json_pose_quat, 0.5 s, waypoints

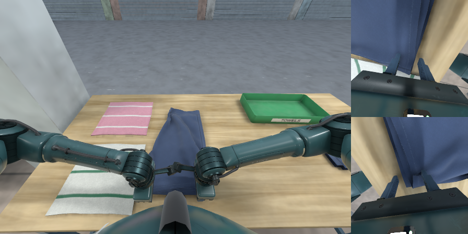R 315 -85 824, 10 1 -100, 100 -1 10, 61. L 312 91 821, 13 -1 -99, -99 1 -13, 46. Base. Head 0 42. Camera 113 0 1347, 74 0 -67, 0 -100 0
{"right": {"position": [0.315, -0.085, 0.824], "rotation": [0.032, 0.709, 0.703, 0.037], "gripper": 0.061}, "left": {"position": [0.312, 0.091, 0.821], "rotation": [0.042, -0.703, 0.708, -0.046], "gripper": 0.046}, "base": [0.000, 0.000, 0.000], "head": [-0.001, 0.734]}

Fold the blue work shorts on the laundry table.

{"right": {"position": [0.315, -0.086, 0.818], "rotation": [0.035, 0.709, 0.703, 0.040]}, "left": {"position": [0.312, 0.091, 0.816], "rotation": [0.043, -0.704, 0.707, -0.046]}}
